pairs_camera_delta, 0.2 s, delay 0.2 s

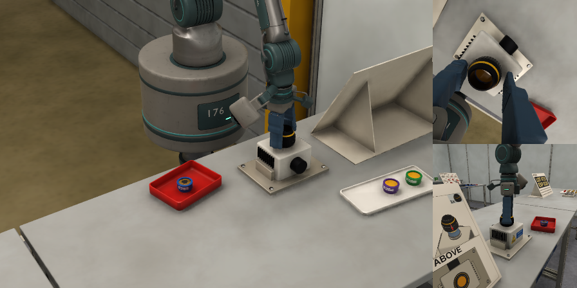R 157 -4 1803, 1 84 54, -50 47 -72, 68. Base. Camera 1082, -1 -84 -54

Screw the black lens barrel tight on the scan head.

position x=+9 y=+1 z=-3 rotation rx=-0.2 ry=-13.8 rz=-9.2 | base forward=+0 left=+0 turn_left=+0.0
